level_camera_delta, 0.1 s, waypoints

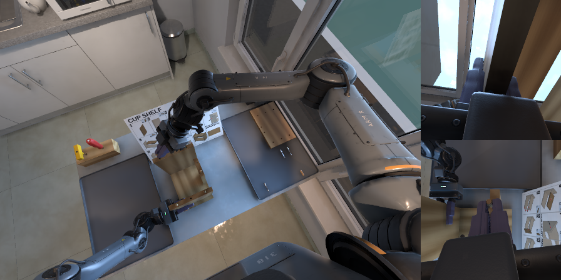R -170 599 162, -53 77 -36, -56 0 83, 6. L -90 838 3, 91 -2 40, -40 0 91, 20. Base. Camera 965, 0 94 33, 100 0 0

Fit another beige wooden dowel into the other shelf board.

R498510499500500500499 L500499500499500501480 B501500500
